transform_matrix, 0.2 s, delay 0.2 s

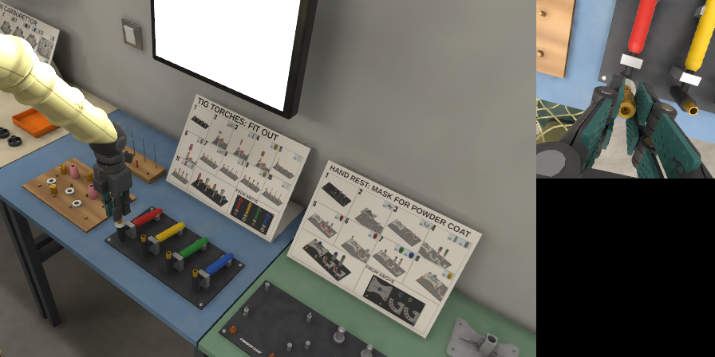R 563 -249 134, 0 0 -100, 0 -100 0, 14. Base. Camera 21 -1010 1026, 66 39 -64, 57 -81 10
matrix: 1.000 0.000 -0.002 0.563 0.000 -1.000 0.002 -0.249 -0.002 -0.002 -1.000 0.134; gripper: 0.014
base: 0.000 0.000 0.000

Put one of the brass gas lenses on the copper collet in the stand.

matrix: 1.000 0.000 -0.002 0.564 0.000 -1.000 0.002 -0.249 -0.002 -0.002 -1.000 0.127; gripper: 0.009
